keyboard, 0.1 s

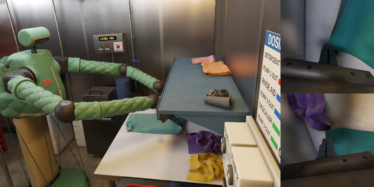R 186 671 1260, 71 69 -11, -68 72 10, 2. L 240 671 1516, 70 69 -19, -67 72 19, 2. Base. Camera 1646, -3 34 94, 100 8 0

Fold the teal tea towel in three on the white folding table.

R> a8 r7 w1 x1 L> a7 r6 w1 x1
